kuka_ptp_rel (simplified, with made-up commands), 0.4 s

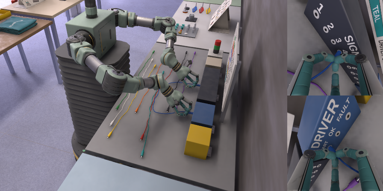R joints 89 38 -113 101 48 -66 -70, 663 -205 40, 74 0 -67, -67 1 -74, 1, tips 0 -5 130, 9 5 133, -9 5 133. L joints 86 19 -110 97 50 -82 -55, 662 60 42, 79 0 -61, 61 0 79, 2, tips 0 6 130, 9 -4 133, -9 -5 133. Torso joints 354. Base. Camera 732 -1167 896, -25 74 -62, 95 32 1

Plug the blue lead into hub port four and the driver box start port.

R: PTP_REL {A1 0.10, A2 0.22, A3 0.05, A4 0.57, A5 -0.05, A6 -0.42, A7 0.31}
R: GRIP(0.0)
L: PTP_REL {A1 0.09, A2 0.12, A3 0.04, A4 0.55, A5 0.08, A6 -0.53, A7 0.36}
L: GRIP(0.0)
L: SET_index({index_x 0.9, index_y -0.6, index_z 1.0})
L: SET_middle({middle_x -0.8, middle_y -1.0, middle_z 1.0})
SET_base({forward -0.1, left -0.1, turn_left 0.00})
